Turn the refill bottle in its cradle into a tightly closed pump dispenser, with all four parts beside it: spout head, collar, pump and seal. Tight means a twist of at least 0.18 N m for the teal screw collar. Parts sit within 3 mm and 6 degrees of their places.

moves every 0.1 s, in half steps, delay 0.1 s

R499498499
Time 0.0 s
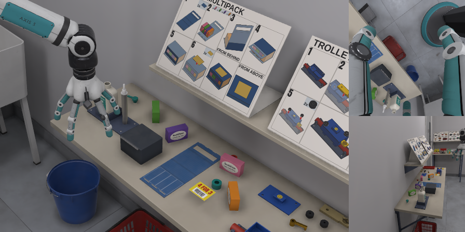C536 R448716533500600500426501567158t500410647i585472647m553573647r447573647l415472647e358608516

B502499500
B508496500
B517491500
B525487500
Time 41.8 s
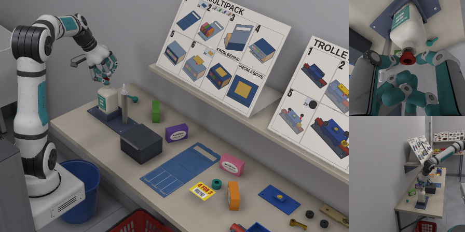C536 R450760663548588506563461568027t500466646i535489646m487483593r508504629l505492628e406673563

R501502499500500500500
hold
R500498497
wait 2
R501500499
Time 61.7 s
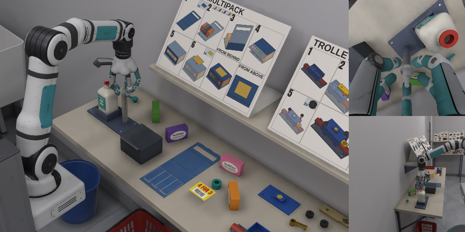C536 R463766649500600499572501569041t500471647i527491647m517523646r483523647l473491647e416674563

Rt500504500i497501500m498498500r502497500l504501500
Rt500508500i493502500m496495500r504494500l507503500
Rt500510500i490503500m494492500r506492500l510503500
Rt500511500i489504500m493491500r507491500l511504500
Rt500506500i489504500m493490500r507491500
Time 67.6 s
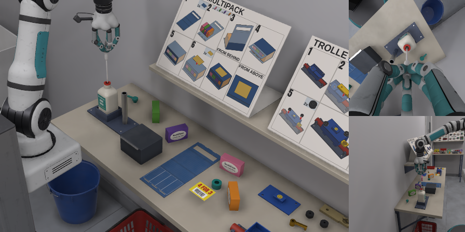C536 R445728663500600499573501569012t500487646i513496647m508512646r492512647l487496647e414635571

R500502497
R500508497
R499514496
R499518496
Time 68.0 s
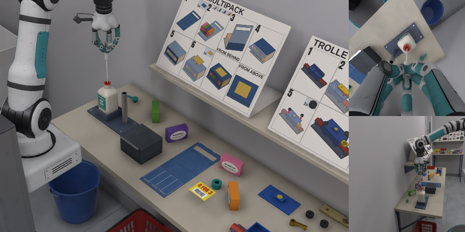C536 R445729663500600499572501569012t500487646i513496647m508512646r492512647l487496647e414635571

R497522497
R499526499
R500530497
R499534496
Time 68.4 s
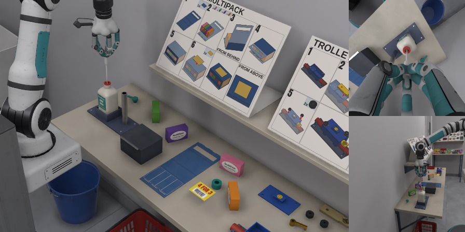C536 R445734663500600499572501569012t500487646i513496647m508512646r492512647l487496647e414636573

R499536496
R500536497
R501536499
R502538496
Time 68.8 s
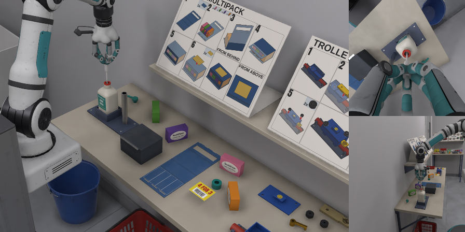C536 R445742663500600499572501569012t500487646i513496647m508512646r492512647l487496647e415637575

R500536494
R500534494
R500528494
R500520497t500506497i490506493m493492494r508491493
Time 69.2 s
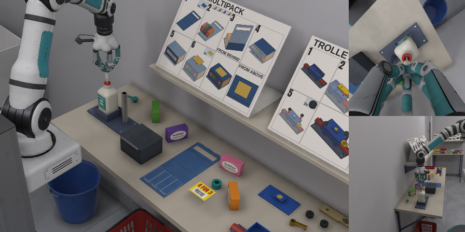C536 R445751663500600499572501569012t500487646i513496647m508512646r492512647l487496647e416639579

R500508497
hold
hold
R500502494
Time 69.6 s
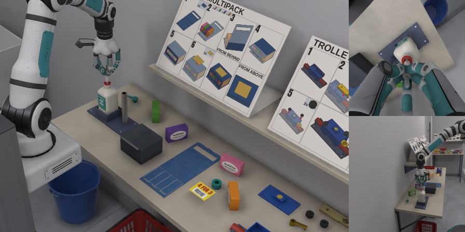C536 R445754663500600499572501569012t500487646i513497646m508512646r492512646l487496647e417640580

R500504494
R500504497
R500504497
R500506497
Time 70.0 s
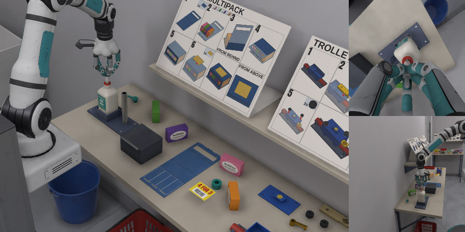C536 R445755663500600499572501569012t500487646i513497646m508512646r492512646l487496647e417640580

R500506497
R499504499
R499504499
R500504497i490505494l510504494
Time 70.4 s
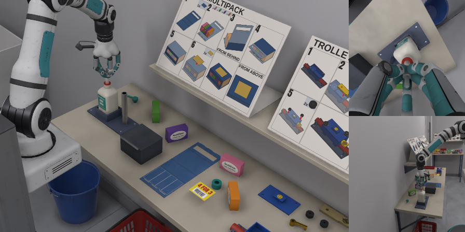C536 R445757663500600499572501569012t500487646i513497646m508512646r492512646l487496647e417640581

R502504496
hold
hold
R500498497
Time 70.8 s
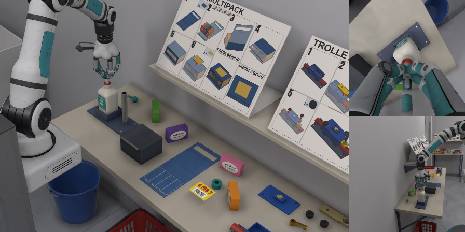C536 R445758663500600499572501569012t500487646i513497646m508512646r492512646l487497646e417641581

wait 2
R500502497
R500504497
R500508497
R500510497
R500512497
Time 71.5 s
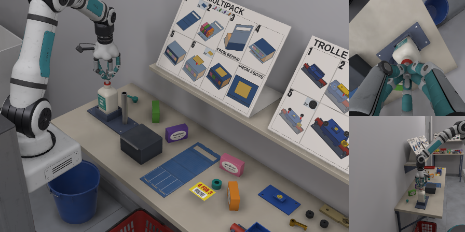C536 R445759663500600499572501569012t500487646i513497646m508512646r492512646l487497646e417641582

R500512497
R500512497
R500510497
R500506497
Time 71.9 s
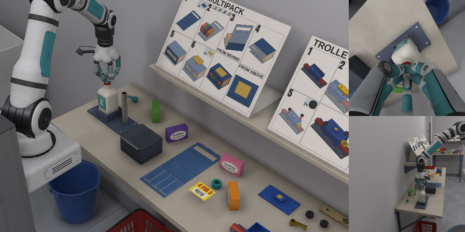C536 R445762663500600499572501569012t500487646i513497646m508512646r492512646l487497646e418642583

R500504497
R502504496
hold
Rt501507496i489505493m493491494r508490493
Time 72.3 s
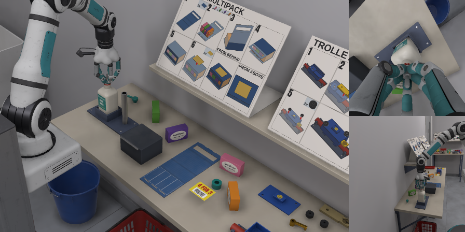C536 R445764663500600499572501569012t500487646i513497646m508512646r492512646l487497646e418643584

R499502496t501508495i488506492m492490493r509489492l512504492
Rt501507496i489505493m493491494r508490493l511504493
Rt501508496i488506493m492490493r508489493l512504493
R500500497t501509495i486506492m491488492r509488492l513505492
Rt501509495i486506491r509487491l514505491
Rt501507496i489505494m493491494r507490494l511504494
Rt500502499i496502498m498497498r503497498l504501498
R499498496t500499500i501500500m500501500r500501500l499500500
Rm500501500
R500498497t500499500i501500500m500501500r500501500
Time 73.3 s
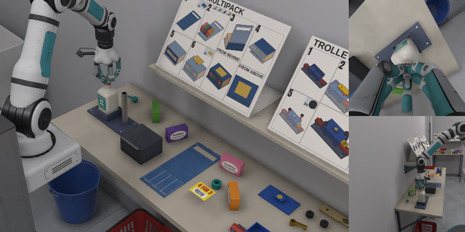C536 R445764663500600499572501569013t500486646i514496647m509512646r492513647l486496647e418643584

R500496497m501500500r499501500l499500500
R500492497t500497500i503499500m502502500r498502500l497499500
R500488497t500493500i507498500m504506500r496505500l493497500
R500482497t500490500i509496500m506508500r494507500l491496500
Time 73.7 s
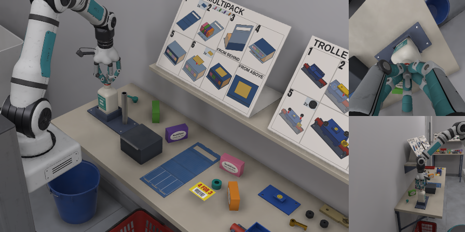C536 R445763663500600499572501569017t500485646i515496647m510514647r491514647l485496646e418642584

R502474496t500489500i511496500m507509500r493508500l489496500
R502468496t500489500i511496500m507509500r493509500l489496500
R500464497t500492500i508497500r495507500
R499462499
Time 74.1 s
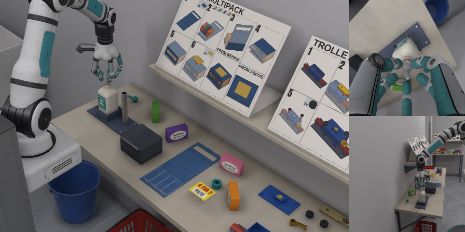C536 R445758663500600500572501569041t500472646i527492647m517523646r484522647l474492646e417641581

R499464499
R500472497
R502484496
R502492496
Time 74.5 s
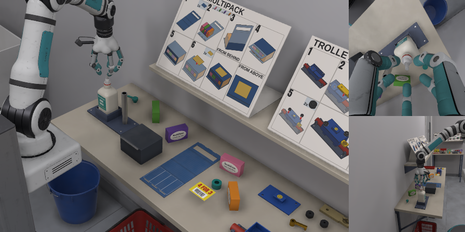C536 R445751663500600500572501569050t500467646i531490647m520527646r481527647l469490646e416639579

hold
hold
R507498480501500499500
R517496460503500497500
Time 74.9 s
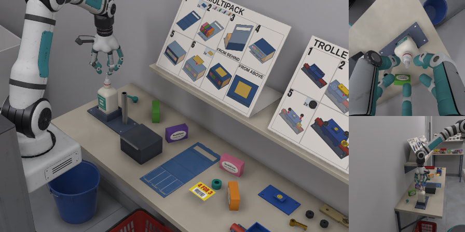C536 R445751663500600499572501569050t500467646i531490647m520527646r481527647l469490646e416639578

R527494440504502496500
R534494428505504493500
R538496422505502493500
R539498421503502494500
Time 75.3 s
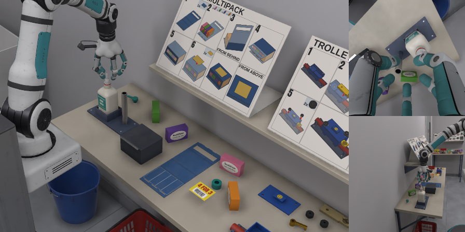C536 R450750652503600502573496568050t500467646i531490647m520527646r481527647l469490646e415635569

R540500423503504494500
R542504424503504494500
R544508427503504494500
R546512429503504494500
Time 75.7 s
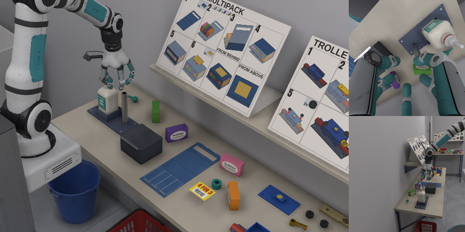C536 R459751635507600505575491566050t500467646i531490647m520527646r481527647l469490646e414631558

R548512431503502494500
R551512432503502494500
R551512432503504494500
R550516433503504494500
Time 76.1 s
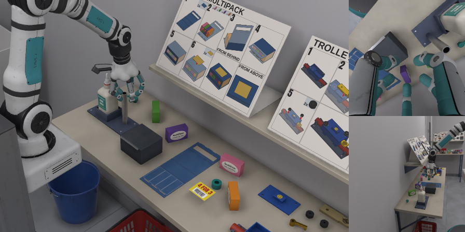C536 R470754621511599508575487564050t500467646i531490647m520527646r481527647l469490646e414629552

R551516434503504494500
R554518437503504494500
R555522439503504494500
R557524440503504494500
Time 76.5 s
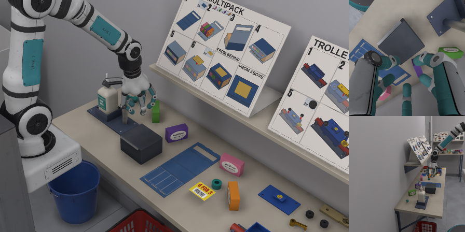C536 R481757607514598511577482562050t500467646i531490647m520527646r481527647l469490646e415629549

R558526442503504494500
R561530445502504496500
R562532449502504496500
R562534452502504496500
